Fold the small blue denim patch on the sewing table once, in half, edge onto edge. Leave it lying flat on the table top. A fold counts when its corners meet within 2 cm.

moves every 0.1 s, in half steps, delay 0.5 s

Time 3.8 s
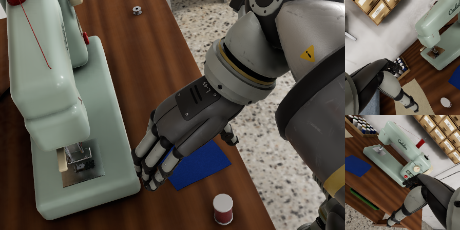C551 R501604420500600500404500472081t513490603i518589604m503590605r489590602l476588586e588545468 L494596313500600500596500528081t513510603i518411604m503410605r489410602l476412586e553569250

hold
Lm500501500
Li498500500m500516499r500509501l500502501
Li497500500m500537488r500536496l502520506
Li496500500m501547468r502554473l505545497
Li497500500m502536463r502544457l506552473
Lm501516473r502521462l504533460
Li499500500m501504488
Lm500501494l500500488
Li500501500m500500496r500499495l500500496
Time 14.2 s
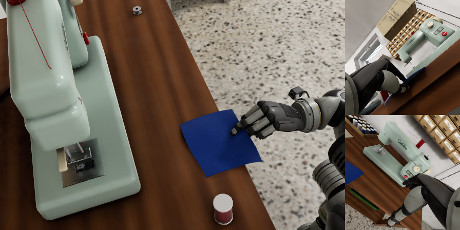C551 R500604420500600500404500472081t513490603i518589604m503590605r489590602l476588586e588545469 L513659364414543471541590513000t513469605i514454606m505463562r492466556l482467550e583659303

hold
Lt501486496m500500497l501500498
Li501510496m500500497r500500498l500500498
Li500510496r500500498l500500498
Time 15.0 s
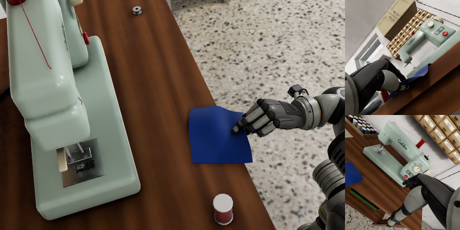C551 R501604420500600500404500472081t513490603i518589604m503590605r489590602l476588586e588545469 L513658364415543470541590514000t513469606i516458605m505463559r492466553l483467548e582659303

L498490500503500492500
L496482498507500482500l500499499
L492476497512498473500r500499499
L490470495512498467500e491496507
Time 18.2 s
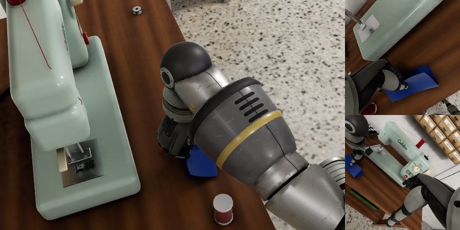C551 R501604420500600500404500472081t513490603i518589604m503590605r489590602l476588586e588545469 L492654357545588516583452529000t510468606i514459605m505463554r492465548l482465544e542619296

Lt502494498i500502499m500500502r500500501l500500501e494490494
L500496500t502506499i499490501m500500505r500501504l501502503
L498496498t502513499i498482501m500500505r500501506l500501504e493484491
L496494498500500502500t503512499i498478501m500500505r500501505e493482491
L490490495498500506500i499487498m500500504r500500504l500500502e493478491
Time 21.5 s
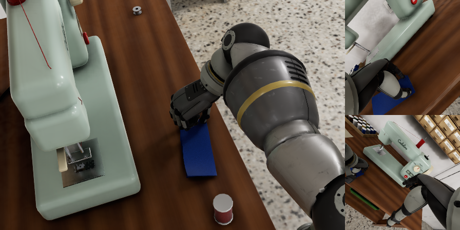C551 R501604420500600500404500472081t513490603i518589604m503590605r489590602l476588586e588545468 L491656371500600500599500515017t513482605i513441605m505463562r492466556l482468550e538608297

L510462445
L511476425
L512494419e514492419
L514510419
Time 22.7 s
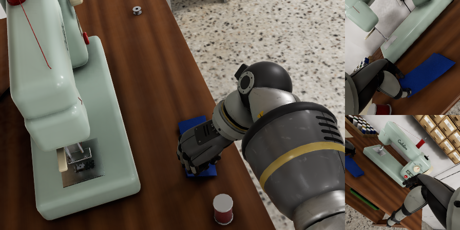C551 R501604420500600500404500472081t513490603i518589604m503590605r489590602l476588586e588545468 L495655345500600501599500515017t513481605i513440605m505463563r492466556l482468550e543608272

L500492500t500502500i500497501
L502472500t500506500i500493501e494480498
L504442500t500509500i500490500e490464497
L508420499500496500500t500509500i500491500e490458497
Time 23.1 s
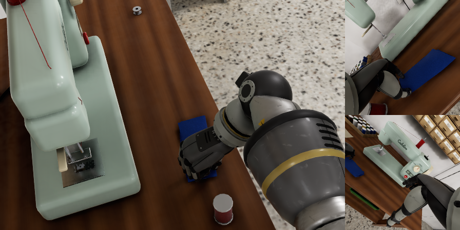C551 R501604420500600500404500472081t513490603i518589604m503590605r489590602l476588586e588545468 L495656345499600500599501515017t513481605i513441605m505463563r492466556l482468550e544609272

L522416498500492500500e492460499
L538420497500486498500i500498500e492464501
L548426497500482498500e490452501
L552434498498482498500e488428503
L546448497498484500500e490424503
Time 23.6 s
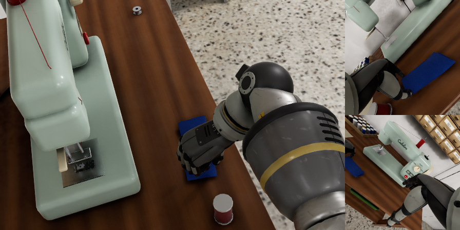C551 R500604420500600500404500472081t513490603i518589604m503590605r489590602l476588586e588545468 L496648345499600500599500515027t513488605i513433606m505463563r492466556l482468550e542603271

L534464498498488500500e494438502
L518480499500494498500e498458502
L506490498e500472500
hold
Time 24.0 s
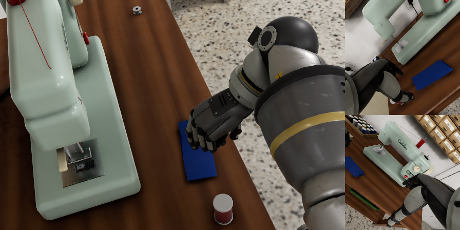C551 R500604420500600500404500472081t513490603i518589604m503590605r489590602l476588586e588545468 L504631344500600501597500526033t512492605i513429606m505463563r492466556l482468550e540592271

hold
hold
hold
hold
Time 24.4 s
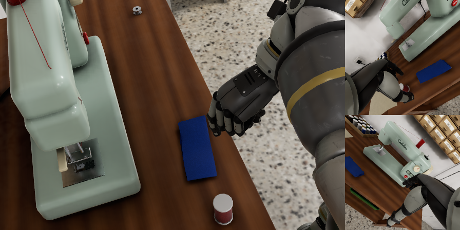C551 R500604420500600500404500472081t513490603i518589604m503590605r489590602l476588586e588545468 L510624344500600500595500533033t512492605i513430606m505463563r492466556l482468550e539582271

hold
L500500500
hold
hold
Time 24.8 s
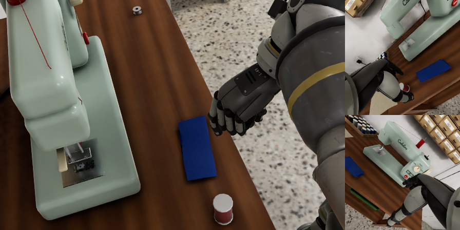C551 R501604420500600500404500472081t513490603i518589604m503590605r489590602l476588586e588545468 L510624343501600500595499533033t512492605i513430606m505463563r492466556l482468550e539582271

hold
hold
hold
hold
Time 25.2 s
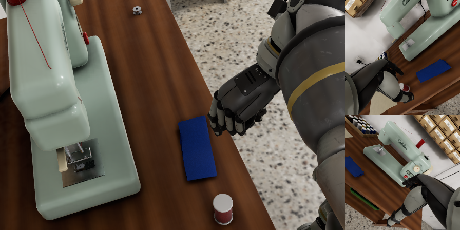C551 R501604420500600500404500472081t513490603i518589604m503590605r489590602l476588586e588545468 L510624344501600500595499532033t512492605i513430606m505463563r492466556l482468550e539582271

hold
hold
hold
hold
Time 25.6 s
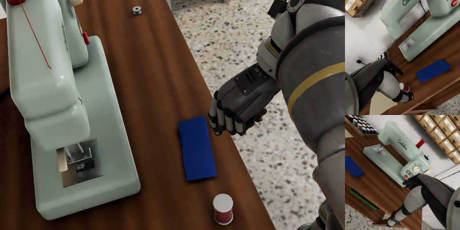C551 R501604420500600500404500472081t513490603i518589604m503590605r489590602l476588586e588545468 L510624344501600500595499532033t512492605i513430606m505463563r492466556l482468550e539582271

done
